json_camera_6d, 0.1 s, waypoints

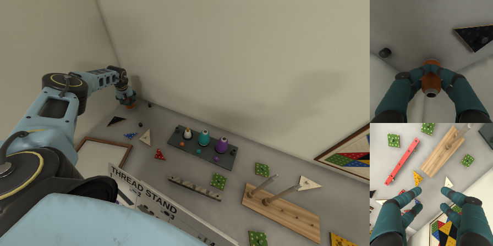R 468 172 316, 0 64 77, -24 -75 62, 35, tips 19 -26 131, 19 26 131, -19 26 131, -19 -26 131. L -331 -125 846, -11 42 90, -91 32 -26, 0, tips 18 4 131, 19 -6 131, -19 -24 131, -19 25 131. Base. Head 28 50. Camera 634, 0 -64 -77
{"right": {"position": [0.468, 0.172, 0.316], "rotation": [-0.970, 0.191, -0.154, -0.245, -0.746, 0.619], "gripper": 0.035, "thumb": [0.019, -0.026, 0.131], "index": [0.019, 0.026, 0.131], "middle": [-0.019, 0.026, 0.131], "ring": [-0.019, -0.026, 0.131]}, "left": {"position": [-0.331, -0.125, 0.846], "rotation": [0.400, 0.846, -0.351, -0.910, 0.322, -0.261], "gripper": 0.000, "thumb": [0.018, 0.004, 0.131], "index": [0.019, -0.006, 0.131], "middle": [-0.019, -0.024, 0.131], "ring": [-0.019, 0.025, 0.131]}, "base": [0.000, 0.000, 0.000], "head": [0.492, 0.876]}

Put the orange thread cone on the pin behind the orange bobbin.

{"right": {"position": [0.468, 0.172, 0.316], "rotation": [-0.971, 0.186, -0.150, -0.239, -0.748, 0.619], "gripper": 0.036, "thumb": [0.019, -0.026, 0.131], "index": [0.019, 0.026, 0.131], "middle": [-0.019, 0.026, 0.131], "ring": [-0.019, -0.026, 0.131]}, "left": {"position": [-0.331, -0.128, 0.843], "rotation": [0.401, 0.846, -0.351, -0.910, 0.322, -0.261], "gripper": 0.000, "thumb": [0.018, -0.013, 0.121], "index": [0.019, 0.019, 0.116], "middle": [-0.019, 0.001, 0.121], "ring": [-0.019, -0.001, 0.121]}, "base": [0.000, 0.000, -0.001], "head": [0.489, 0.876]}
